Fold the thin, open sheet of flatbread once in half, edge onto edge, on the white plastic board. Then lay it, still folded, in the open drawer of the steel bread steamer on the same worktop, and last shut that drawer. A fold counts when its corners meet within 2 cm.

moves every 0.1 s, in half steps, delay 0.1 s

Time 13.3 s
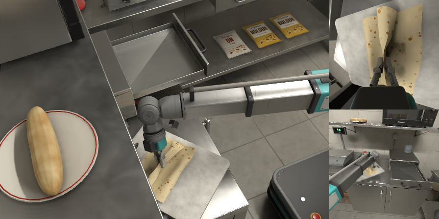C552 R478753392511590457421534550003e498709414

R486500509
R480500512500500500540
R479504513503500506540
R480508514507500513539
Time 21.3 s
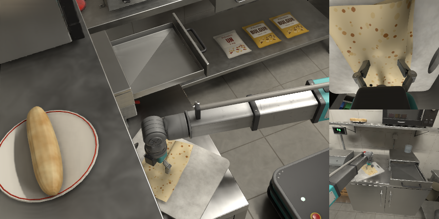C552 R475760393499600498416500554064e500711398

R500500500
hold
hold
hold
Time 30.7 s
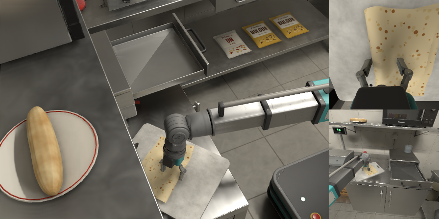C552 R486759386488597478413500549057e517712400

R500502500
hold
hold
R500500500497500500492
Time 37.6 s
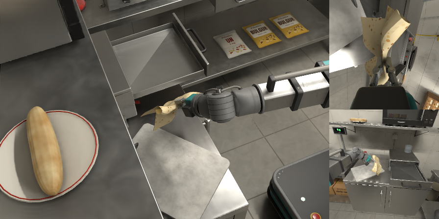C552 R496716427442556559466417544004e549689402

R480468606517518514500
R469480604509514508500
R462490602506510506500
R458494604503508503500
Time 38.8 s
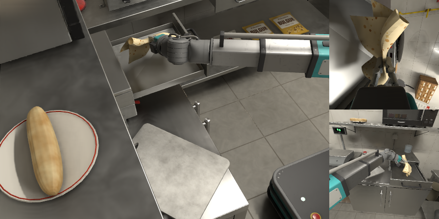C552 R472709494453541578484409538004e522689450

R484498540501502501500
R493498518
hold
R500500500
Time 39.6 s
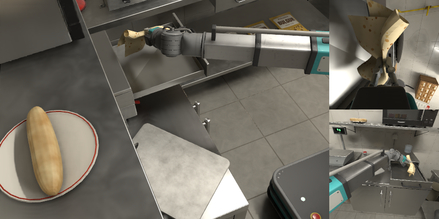C552 R469709502454541579485409538004e516689458

hold
hold
hold
hold
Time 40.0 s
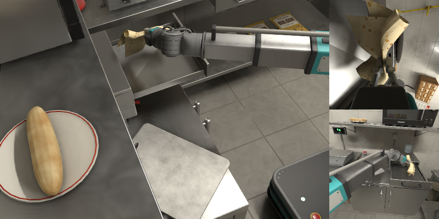C552 R469709502454541579485409538004e516689458

hold
hold
hold
hold
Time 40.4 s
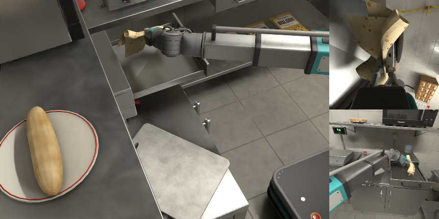C552 R469709502454541579485409538004e516689458

hold
hold
hold
hold
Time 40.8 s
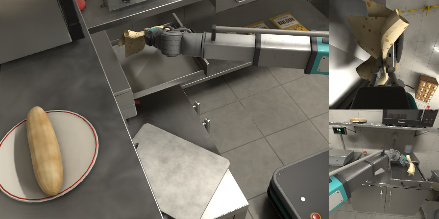C552 R469709502454541579485409538004e516689458

hold
hold
hold
hold
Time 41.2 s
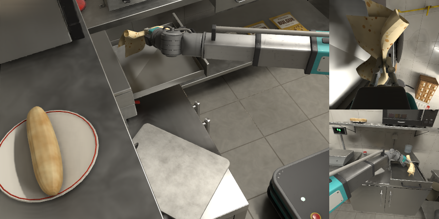C552 R469709502454541579485409538004e516689458

hold
hold
R503494520504502501500
R506490540506502503500
R509492551504500501500
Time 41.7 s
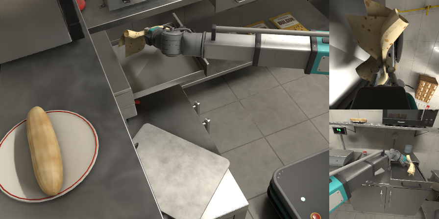C552 R469708503454540579485408537004e516689459

R509496551
R508502541499500499500
R503510525493500499500
R499520504487500496500
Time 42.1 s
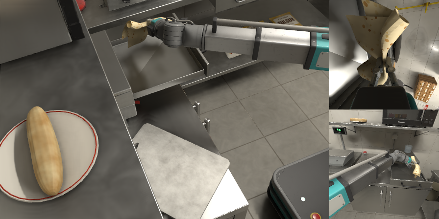C552 R471708514454539580486408536004e518689468

R496528485484500493500
R492528468483500492500
R492528459482500493500
R492526456482500493500
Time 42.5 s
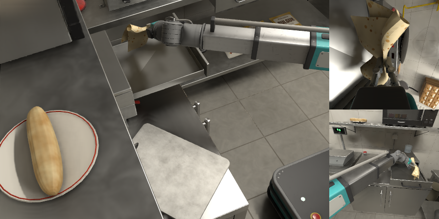C552 R470713511456549575482413546004e516689468

R494526455483500492500
R498526453482500493500
R504528453482500493500
R509528459480500492500
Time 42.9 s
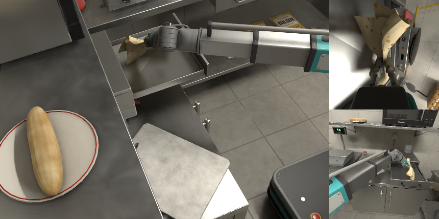C552 R469719501459561568478421557004e514689462

R514530463476500490500
R518532470474500489500
R518532473472500489500
R517532477470500488500
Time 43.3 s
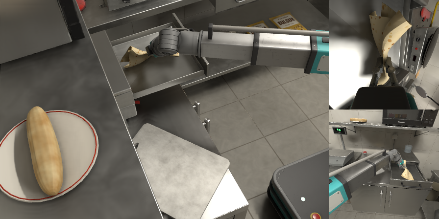C552 R471724494463572558474432568004e514689460

R515530481470500488500
R511526486472500489500
R510522490474500489500
R507518496477500492500
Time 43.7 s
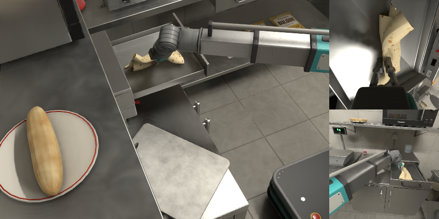C552 R475732488470587538468453582004e514689463

R504512499482500493500
R501506499489500495500
hold
hold
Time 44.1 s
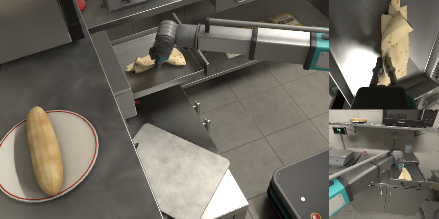C552 R476735488475593526466466588004e512689468

hold
hold
hold
R501500501
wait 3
R507500501501500499500
R513500501504502496500
R520498500507504493500
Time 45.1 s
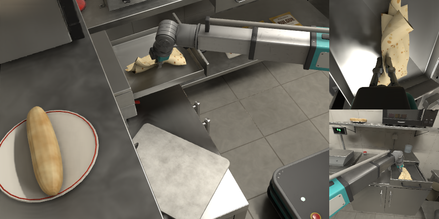C552 R477735488476593526466466588004e513689468

R523500500506504491500
R523500500504502493500
R517500500503502494500
R508500500
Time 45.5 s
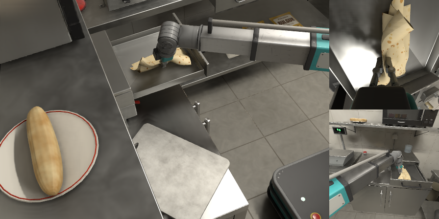C552 R481735488481593531466465587004e515689466

R503500500
hold
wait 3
R500500497501500499511
R501498496503500500531
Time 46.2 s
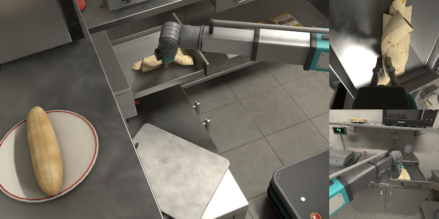C552 R483735488483593531466464587004e515689466

R505496489506500503500
R508492483510500504540
R508490480514500505535
R505488480516500507530
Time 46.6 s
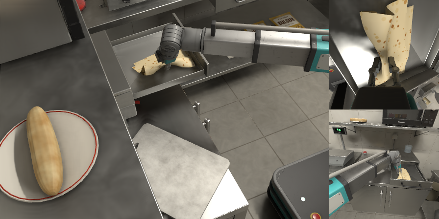C552 R483734485481592536466460585022e517689462

R504482482520500508500
R503478483524500510500
R500472486527500509500
R497470489526500511500
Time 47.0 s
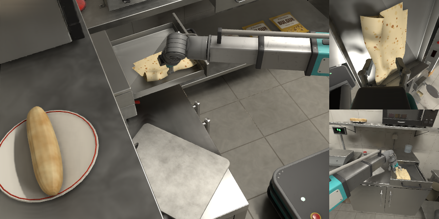C552 R484730481476584549469446578052e521689453

R499480496517500508500
hold
hold
R500500500
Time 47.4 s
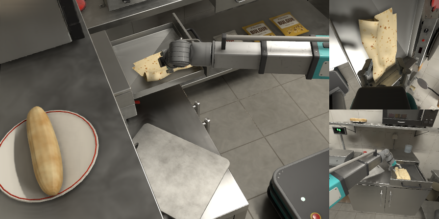C552 R484726480472575559472434570052e523689447

hold
hold
R482498510501504501496
R461496520501508504494
R440498531500510506500
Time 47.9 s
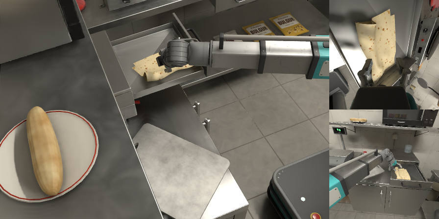C552 R481726481472575560475434571051e521689447

R428502536494514509496
R428512534485516507500
R437522528475514506500
R451526522470512505500
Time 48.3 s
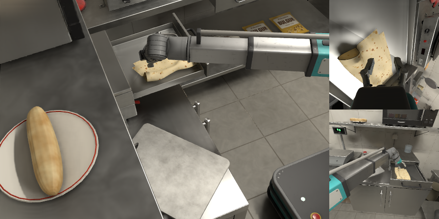C552 R466727489475578557486439578045e505689455

R462526516467512502500
R473524510467512502500
R482520507467510502497
R489518503467508502500
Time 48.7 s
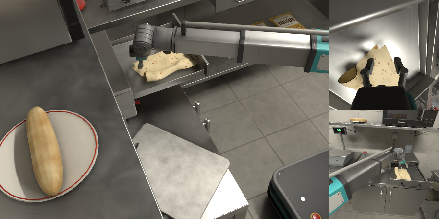C552 R458733492477590538495460591045e494689466

R490516502466510501500
R492514500467510499500
R490510502467510499500
R493506502470508499500
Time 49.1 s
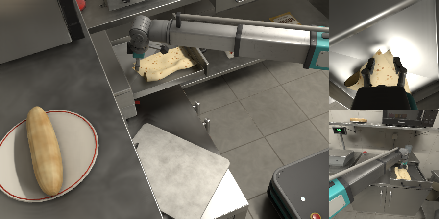C552 R456736492479596517502484599042e491689476

R493504502475508498500
R496502501480506497500
R496500501487504499500
R497500500494502500500
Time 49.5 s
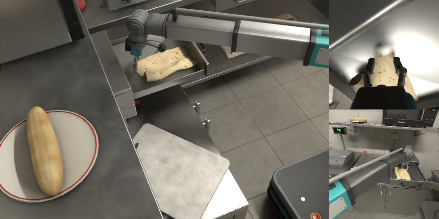C552 R455737493481598501507500600042e488689484

hold
hold
R510500501
R516500501
R511500503
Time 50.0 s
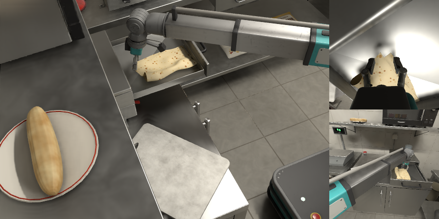C552 R455737493481598499508502600042e489689485

hold
R500500500501500499500
hold
hold
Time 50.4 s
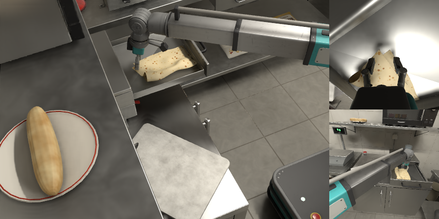C552 R457737493481598499508502600042e490689485

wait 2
R500500500
hold
R500502500
R500506500
R500508500
R500508500
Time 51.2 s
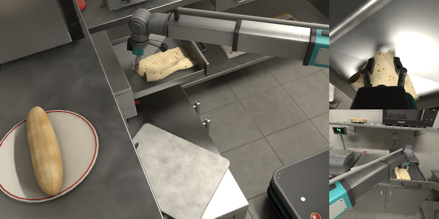C552 R457738493481598500508502600041e490690485

R500508500
R500508500
R500500500
hold
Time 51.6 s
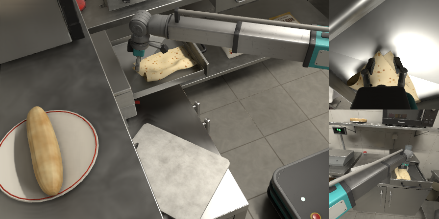C552 R457739493481598500508502600043e490692485

hold
hold
hold
R499498501500500503496
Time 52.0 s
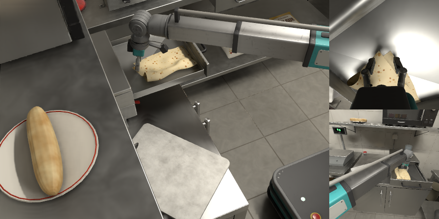C552 R457739493481598500508502600042e490691485

R500498503501500504490
R501498504503500506500
R502498507502500507490
R500500508500500506500
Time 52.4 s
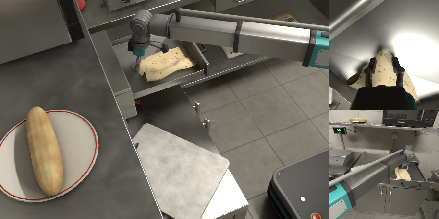C552 R457738493479598500508501600032e491691485

R502500507501500504496
R500500506
R500500506
hold
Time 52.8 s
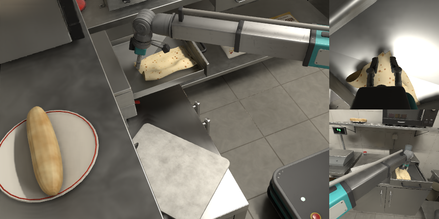C552 R457738494475597500508502600026e493691486

R500500503500500500500
hold
hold
R500490503505500518500
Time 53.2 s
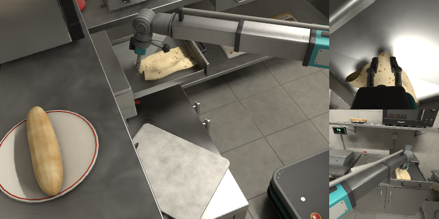C552 R457738495475597500508502600026e493691486

R503482503509500534500
R508482500522494527500
R506486500537490511500
R504488501544488501500
